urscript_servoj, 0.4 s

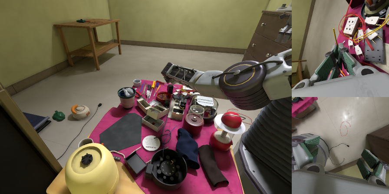R joints 63 78 -61 120 -94 95 -140, 465 -366 381, 0 0 -100, 0 -100 0, 112. L joints 40 28 -43 52 94 -45 -113, 751 208 116, 45 -62 -64, -84 -6 -54, 2. Torso joints 42. Camera 128 787 567, 71 -40 -58, -48 -88 0
servoj([1.0947, 1.3669, -1.0621, 2.0874, -1.6335, 1.6509, -2.4469]) # right
rq_move(0) # right
servoj([0.7021, 0.4882, -0.7574, 0.9027, 1.6356, -0.7919, -1.9647]) # left
rq_move(249) # left
set_torso([0.042])

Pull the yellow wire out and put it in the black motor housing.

servoj([0.7029, 0.4912, -0.7589, 0.9104, 1.6321, -0.7925, -1.9556]) # left
rq_move(255) # left
